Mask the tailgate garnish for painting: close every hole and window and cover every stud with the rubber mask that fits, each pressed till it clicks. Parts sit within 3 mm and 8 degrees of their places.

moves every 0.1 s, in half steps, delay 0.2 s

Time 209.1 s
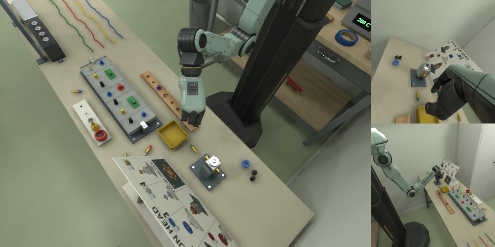C561 R517663340499600495507495400015t519532648i520581650m508552589r487548580e563649426

R600502419500474498500
R600500417500474498500
R602498417498476498500
R602502417498476498500
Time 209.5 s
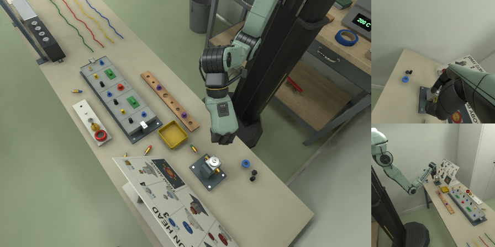C561 R542664321500600496529496404015t519532648i520581650m508552589r487548580e567647416

R598512420498476498500
R591536425498478498500
R581564433498480498500
R558588452498482498500
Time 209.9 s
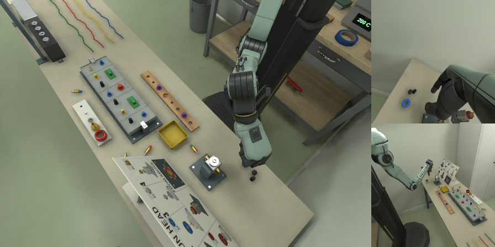C561 R563667303501600497545496411015t519532648i520581650m508552589r487548580e571643405

R537600470498484498500
R518596488498486498500
R506582497498486498500
R500562500
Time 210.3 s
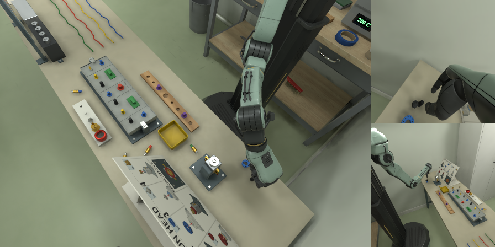C561 R572687296502600497556496417015t519532648i520581650m508552589r487548580e573642401

R500542500498496500500
R500522502498498500500
hold
hold
